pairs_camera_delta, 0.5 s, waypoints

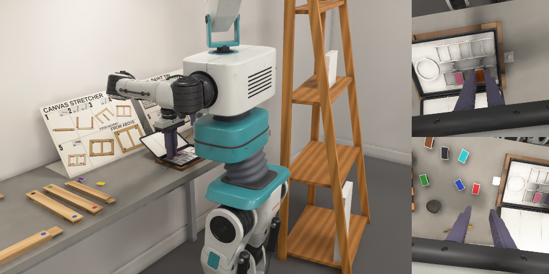R -40 -69 1988, 4 93 36, -64 30 -71, 40. L -141 74 1840, 4 93 36, -64 30 -71, 18. Base. Camera 745, -4 -93 -35

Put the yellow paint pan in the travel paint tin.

R: position x=+0 y=+0 z=+0 rotation rx=-0.2 ry=-0.1 rz=+0.2 | L: position x=+0 y=+2 z=+0 rotation rx=-0.2 ry=-0.2 rz=-0.1 grip=+22 | base forward=+0 left=+0 turn_left=+0.0
